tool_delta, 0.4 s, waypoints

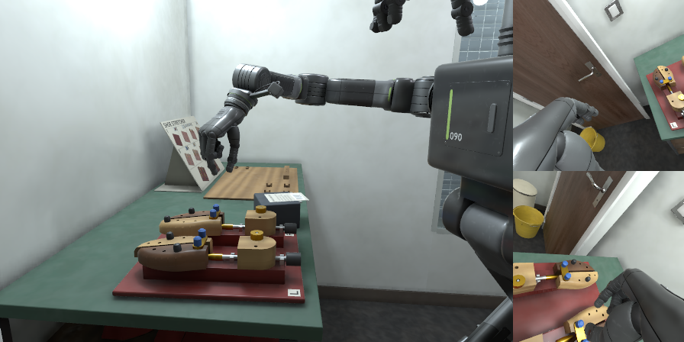R -77 159 740, 1 100 -1, -75 1 -66, 13, tips 15 27 124, 15 67 125, 6 43 74, -10 40 66, -22 39 60. L 197 -84 424, 0 100 0, 97 0 25, 96, tips 15 12 123, 21 -106 124, 4 -106 125, -13 -107 122, -28 -104 102. Base. Camera 361, 0 22 98, 100 0 0

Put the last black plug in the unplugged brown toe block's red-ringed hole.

R499498500501500500499t500500500i500500500m500500500r500500500l500500500 L499499500500500500500 B500500500
